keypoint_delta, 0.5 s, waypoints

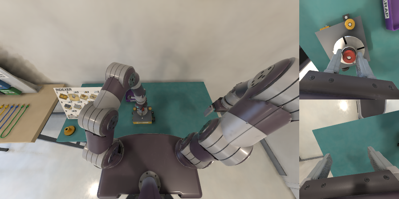R 391 555 255, 0 100 0, -100 0 0, 94. L -64 734 384, 0 100 0, 47 0 88, 39. Base. Head 0 57. Camera 859, 0 84 54, 100 0 0

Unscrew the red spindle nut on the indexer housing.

R500500500 L499499499521500455481500548 B500500500
